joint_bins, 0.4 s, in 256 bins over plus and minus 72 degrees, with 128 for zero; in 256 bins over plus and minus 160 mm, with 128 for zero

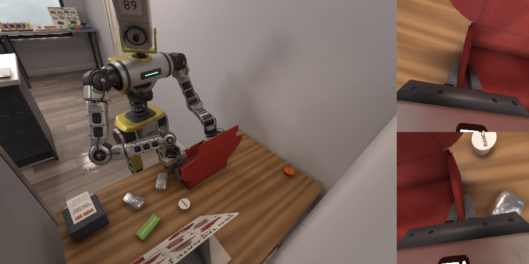R joints 22 24 -59 108 5 -88 69, 410 -94 826, 48 -7 -88, -16 -99 0, 9. L joints 11 20 -30 108 8 -82 24, 452 153 840, 47 -2 -88, -16 -99 -6, 20. Torso joints 484. Base. Camera 807 -519 1567, -47 63 -61, 76 65 8

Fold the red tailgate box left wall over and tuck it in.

128 128 128 128 128 128 128 1 128 128 128 128 128 127 128 18 128 128 128 128
